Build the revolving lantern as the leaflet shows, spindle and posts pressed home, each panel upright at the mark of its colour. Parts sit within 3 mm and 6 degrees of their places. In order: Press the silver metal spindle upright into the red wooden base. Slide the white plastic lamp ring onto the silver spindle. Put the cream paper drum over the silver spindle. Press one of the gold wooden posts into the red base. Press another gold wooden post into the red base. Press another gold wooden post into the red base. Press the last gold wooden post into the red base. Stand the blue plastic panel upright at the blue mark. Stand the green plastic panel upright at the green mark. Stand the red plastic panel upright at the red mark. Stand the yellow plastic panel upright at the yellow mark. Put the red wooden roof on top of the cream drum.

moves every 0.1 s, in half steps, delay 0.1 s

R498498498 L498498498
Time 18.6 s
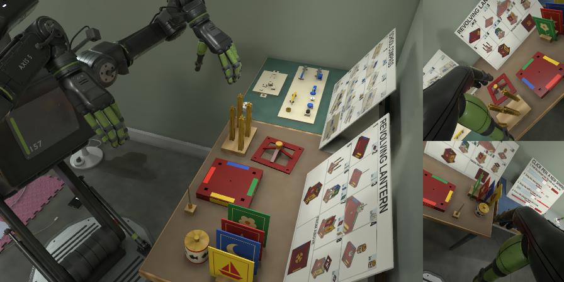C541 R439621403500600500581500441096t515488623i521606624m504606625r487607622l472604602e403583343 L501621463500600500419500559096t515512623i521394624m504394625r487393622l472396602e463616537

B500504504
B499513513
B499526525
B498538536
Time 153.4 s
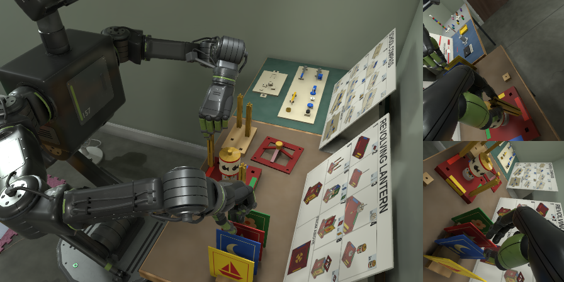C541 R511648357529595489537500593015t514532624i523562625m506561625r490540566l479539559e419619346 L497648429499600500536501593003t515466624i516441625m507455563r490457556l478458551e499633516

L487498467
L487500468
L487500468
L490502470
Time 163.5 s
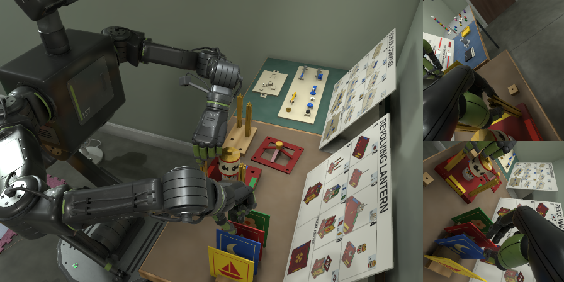C541 R511648357529595489537500593015t514532624i523562625m506561625r490540566l479539559e419619346 L493656413496600496534505594004t516467624i516440625m507455563r490457556l478458551e497637506

Lt499507500i499493500m500501505r500502504l500501502
Li499494500m500501504r500501503l500502505
Lm500501508r500502507l500501504
Lr500500504
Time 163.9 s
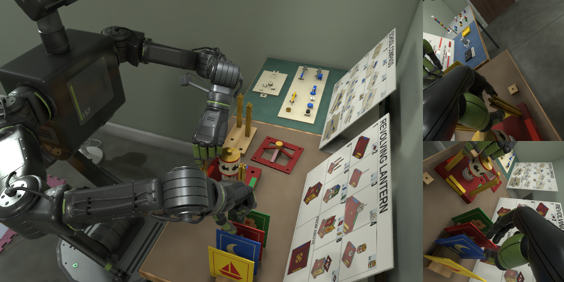C541 R511648357529595489537500593015t514532624i523562625m506561625r490540566l479539559e419619346 L493656413496600496534505594013t516473624i516434625m507456566r490458558l478460553e497637506

Lm499500505r500500504l501501503
Lr500500502
Lm500500502r500500502l501501503
Lm500500502l500500502
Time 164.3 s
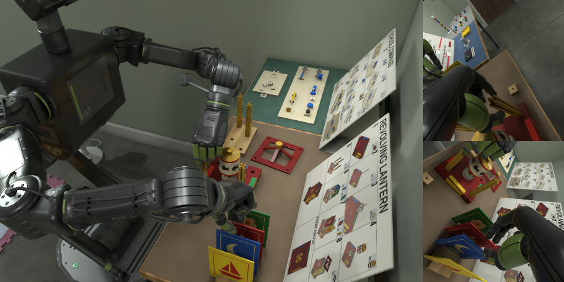C541 R511648357529595489537500593015t514532624i523562625m506561625r490540566l479539559e419619346 L493656413496600496534505594015t515474624i515432625m506457572r490459563l479461557e497637506

Lr500501501
Lr500501501
hold
L499488503r500500501
L498478501501502497500r500500501
L498468501503504497500
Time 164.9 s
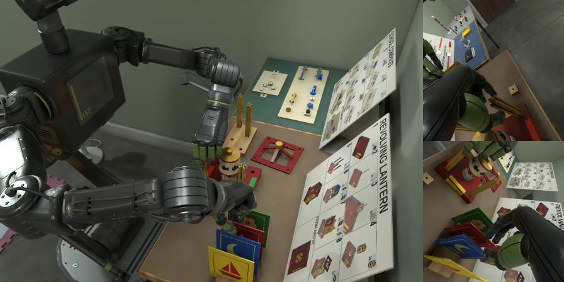C541 R511648357529595489537500593015t514532624i523562625m506561625r490540566l479539559e419619346 L493655413496600496534505594015t515475624i515432625m506457574r490460566l479461559e497637505

L497464503505504496500t500501500i500499500
L497460503503502497500
L500462506503502497500
L507470517
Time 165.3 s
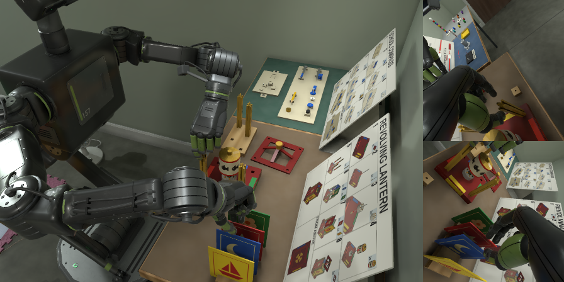C541 R511648357529595489537500593015t514532624i523562625m506561625r490540566l479539559e419619346 L493647413499600499536501593016t515475624i515431625m506457574r490460566l479461559e498632503

L514476531
L524484544
L530488553
L528494554
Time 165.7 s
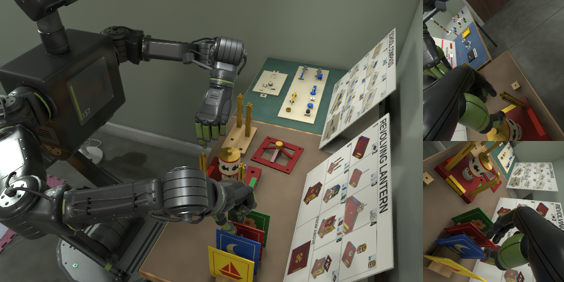C541 R511648357529595489537500593015t514532624i523562625m506561625r490540566l479539559e419619346 L497643420500600500537500593017t515475624i515431625m506457574r490460566l479461559e498629506

L525496552
L523498547
L525498546
L525498546
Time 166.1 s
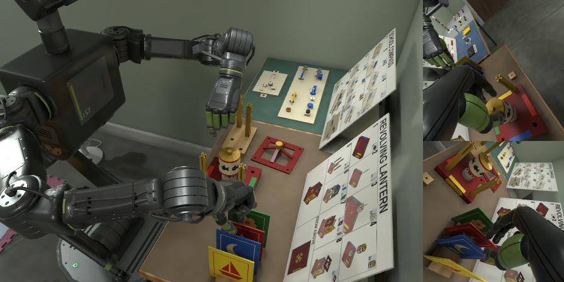C541 R511648357529595489537500593015t514532624i523562625m506561625r490540566l479539559e419619346 L503643430500600500537501593017t515475624i515431625m506457574r490460566l479461559e499630515

L526498548
L526502548
L526502548e497500536
L526500548e496500534
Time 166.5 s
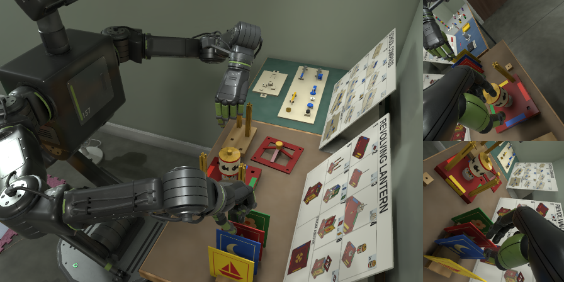C541 R511648357529595489537500593015t514532624i523562625m506561625r490540566l479539559e419619346 L509643440500600500537500593017t515475624i515431625m506457574r490460566l479461559e499631522

L525500546e497498529
L521502543
L521502543
L522500545
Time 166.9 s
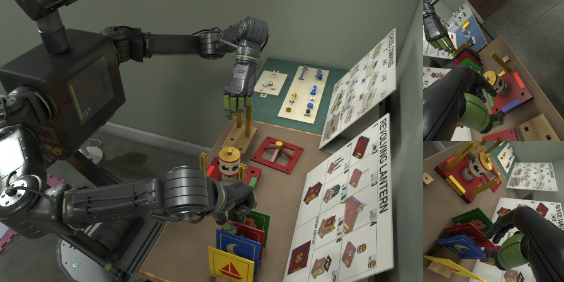C541 R511648357529595489537500593015t514532624i523562625m506561625r490540566l479539559e419619346 L514644450500600500537500593017t515475624i515431625m506457574r490460566l479461559e498631529

L525500546
L525500546
L526500543
L525500542
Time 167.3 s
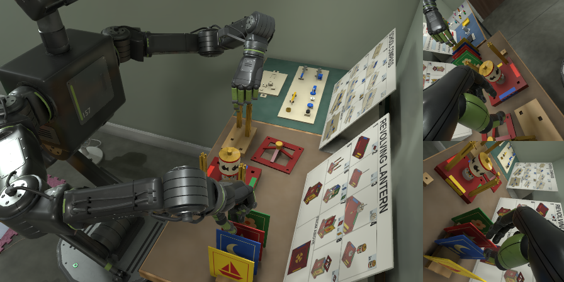C541 R511648357529595489537500593015t514532624i523562625m506561625r490540566l479539559e419619346 L520644459500600500537501593017t515475624i515431625m506457574r490460566l479461559e497632535

L523502542
L521504543
L521510541
L517520532
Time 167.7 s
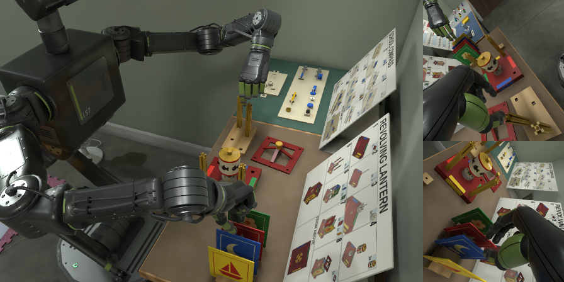C541 R511648357529595489537500593015t514532624i523562625m506561625r490540566l479539559e419619346 L525645468499600500537501593017t515475624i515431625m506457574r490460566l479461559e495632539

L509532518
L503536507
L498532501
L497526499
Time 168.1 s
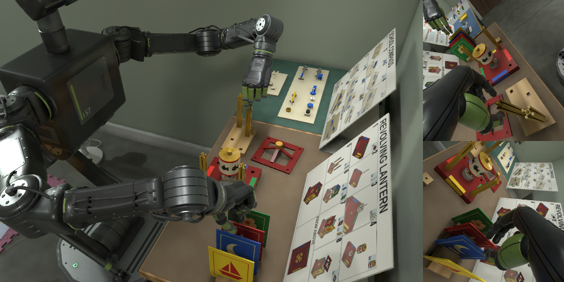C541 R511648357529595489537500593015t514532624i523562625m506561625r490540566l479539559e419619346 L528652472499600500537500593017t515475624i515431625m506457574r490460566l479461559e494635542

L497520499
hold
hold
L498498501
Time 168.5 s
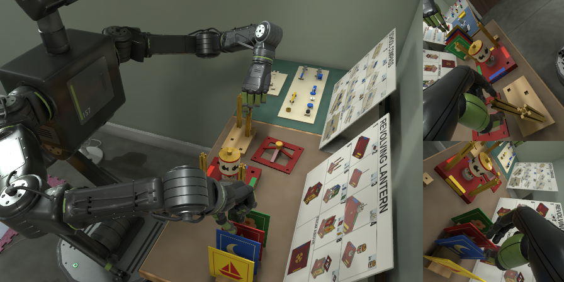C541 R511648357529595489537500593015t514532624i523562625m506561625r490540566l479539559e419619346 L527656471499600500537500593017t515475624i515431625m506457574r490460566l479461559e493637542

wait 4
L497498499
hold
hold
hold
L498500501t500496500i500504500
L498502501
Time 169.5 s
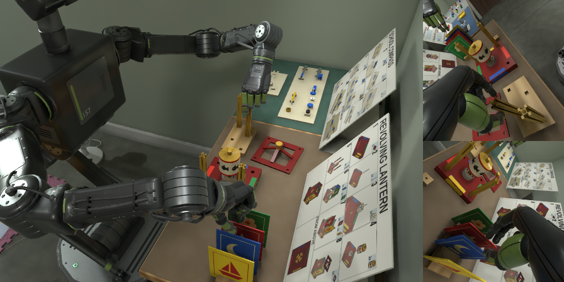C541 R511648357529595489537500593015t514532624i523562625m506561625r490540566l479539559e419619346 L527656471500600500537500593017t515475624i515431625m506457574r490460566l479461559e493637542

Lt500496500i500504500
Lt500496500i500505500
hold
Lt499497500i500505500
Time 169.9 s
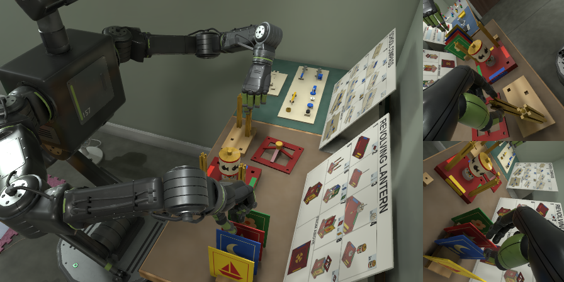C541 R511648357529595489537500593015t514532624i523562625m506561625r490540566l479539559e419619346 L527657471500600500537500593009t516470624i516436625m506457574r490460566l479461559e493637542

Lt499497500i500505500
Lt499497500i500505500
Lt500496500i500505500
Lt501497499i501503499
